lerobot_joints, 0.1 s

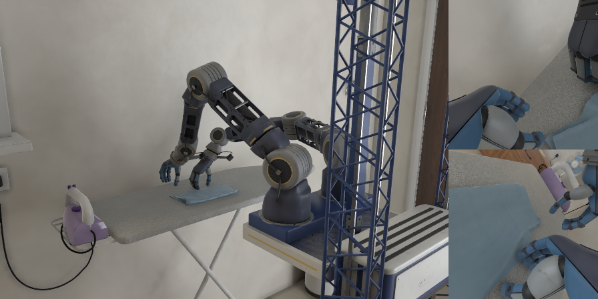R joints 27 86 76 72 -56 54 -58, 791 21 894, 7 -7 -99, 0 100 -7, 40, tips 12 13 104, 18 65 105, 3 66 105, -11 66 102. L joints 21 45 22 107 40 -18 -50, 793 169 944, 10 1 -99, -99 -8 -10, 36, tips 13 -15 104, 17 -63 106, 3 -64 105, -10 -64 102. Torso joints 599. Camera -620 1012 1498, 76 -60 -25, -62 -79 0
{"right_j1.pos": 26.5, "right_j2.pos": 86.1, "right_j3.pos": 75.6, "right_j4.pos": 72.2, "right_j5.pos": -56.1, "right_j6.pos": 53.7, "right_j7.pos": -58.2, "right_grip.pos": 49, "right_thumb_x.pos": 12.2, "right_thumb_y.pos": 13.4, "right_thumb_z.pos": 104.3, "right_index_x.pos": 17.7, "right_index_y.pos": 65.5, "right_index_z.pos": 105.5, "right_middle_x.pos": 3.2, "right_middle_y.pos": 65.5, "right_middle_z.pos": 105.4, "right_ring_x.pos": -10.9, "right_ring_y.pos": 66.2, "right_ring_z.pos": 102.5, "left_j1.pos": 21.2, "left_j2.pos": 45.2, "left_j3.pos": 22.3, "left_j4.pos": 106.6, "left_j5.pos": 39.8, "left_j6.pos": -17.6, "left_j7.pos": -49.6, "left_grip.pos": 45, "left_thumb_x.pos": 12.7, "left_thumb_y.pos": -15.1, "left_thumb_z.pos": 104.5, "left_index_x.pos": 17.3, "left_index_y.pos": -63.5, "left_index_z.pos": 105.5, "left_middle_x.pos": 3.2, "left_middle_y.pos": -63.6, "left_middle_z.pos": 105.3, "left_ring_x.pos": -10.4, "left_ring_y.pos": -63.8, "left_ring_z.pos": 102.2, "t1.pos": 598.8}

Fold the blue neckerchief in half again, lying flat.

{"right_j1.pos": 26.5, "right_j2.pos": 86.4, "right_j3.pos": 75.6, "right_j4.pos": 71.7, "right_j5.pos": -56.0, "right_j6.pos": 53.8, "right_j7.pos": -58.8, "right_grip.pos": 49, "right_thumb_x.pos": 12.4, "right_thumb_y.pos": 12.8, "right_thumb_z.pos": 104.3, "right_index_x.pos": 17.6, "right_index_y.pos": 65.7, "right_index_z.pos": 105.5, "right_middle_x.pos": 3.2, "right_middle_y.pos": 65.6, "right_middle_z.pos": 105.3, "right_ring_x.pos": -10.9, "right_ring_y.pos": 66.4, "right_ring_z.pos": 102.5, "left_j1.pos": 21.2, "left_j2.pos": 45.2, "left_j3.pos": 22.3, "left_j4.pos": 106.6, "left_j5.pos": 39.8, "left_j6.pos": -17.5, "left_j7.pos": -49.6, "left_grip.pos": 44, "left_thumb_x.pos": 12.9, "left_thumb_y.pos": -15.0, "left_thumb_z.pos": 104.5, "left_index_x.pos": 17.3, "left_index_y.pos": -63.5, "left_index_z.pos": 105.5, "left_middle_x.pos": 3.2, "left_middle_y.pos": -63.7, "left_middle_z.pos": 105.3, "left_ring_x.pos": -10.4, "left_ring_y.pos": -63.8, "left_ring_z.pos": 102.1, "t1.pos": 598.8}
